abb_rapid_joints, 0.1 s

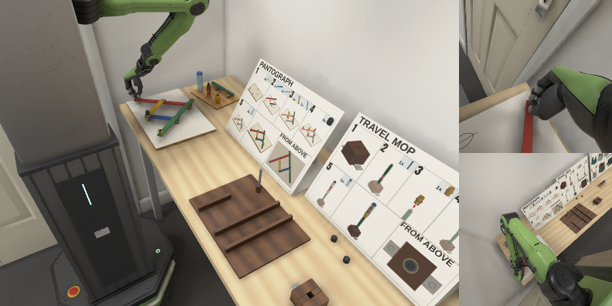R joints -58 86 122 -14 60, 288 -319 60, 0 0 -100, 86 50 0, 6, tips 15 35 124, 24 57 125, 6 56 125, -11 43 56. Torso joints 745. Base. Camera -974 -14 755, 66 -40 -64, -52 -85 0
MoveAbsJ [-58.5,85.5,121.7,-13.9,60.4], vmax, fine, tool0;
g_MoveTo 6.3;
Set_thumb [14.7,35.2,123.6];
Set_index [24.0,57.5,125.3];
Set_middle [5.9,55.6,125.1];
Set_ring [-10.8,42.7,55.7];
Set_torso [744.8];
Set_base [0.0,0.0,0.0];

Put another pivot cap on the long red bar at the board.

MoveAbsJ [-58.4,85.6,121.8,-13.9,60.4], vmax, fine, tool0;
g_MoveTo 0.0;
Set_thumb [15.9,52.5,117.1];
Set_index [21.5,47.2,121.0];
Set_middle [5.5,48.1,121.8];
Set_ring [-10.3,42.3,56.0];
Set_torso [741.8];
